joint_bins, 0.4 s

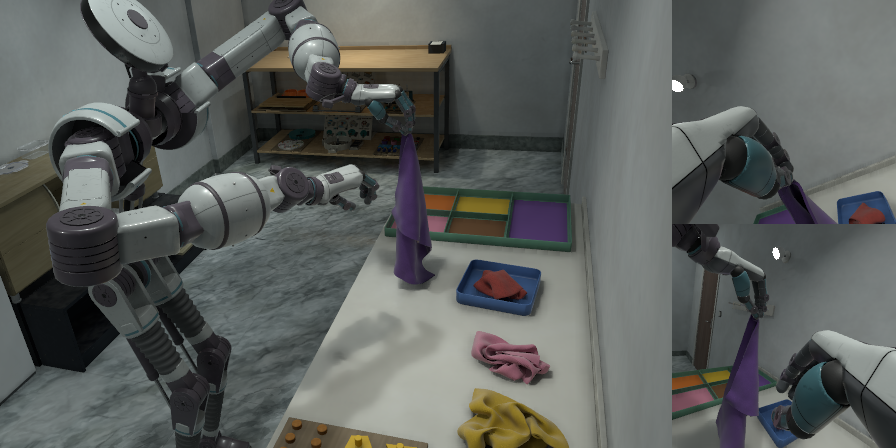R joints 106 65 -98 124 48 -17 64, 645 -84 380, 20 59 -79, 79 38 48, 20, tips 21 38 153, 30 78 155, 6 78 154. L joints 141 43 -121 122 37 -70 101, 744 129 495, 51 5 -86, -85 -8 -51, 0, tips 24 -57 151, 30 -67 153, 6 -65 155. Torso joints 531. Base. Camera 917 -1452 1024, -21 87 -45, 98 20 -7

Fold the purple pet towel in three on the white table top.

66 130 177 145 25 94 235 51 129 126 128 128 130 128 128 129 128 128 122 129 126 131 120 132 0 128 128 128 128 128 128 128 128 128 129 128 128 128
